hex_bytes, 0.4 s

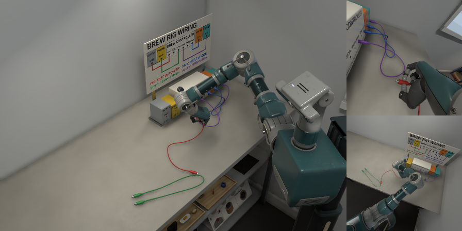R 119 1110 1362, -6 98 20, 96 0 29, 0, tips 17 35 106, 23 56 107, 6 45 62, -10 43 55, -22 42 51. Base. Camera 1161, -1 62 79, 100 1 0

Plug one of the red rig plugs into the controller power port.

A418BB8FF8FE7E7394FFF805810800800800800800800800800800800800800800800800800
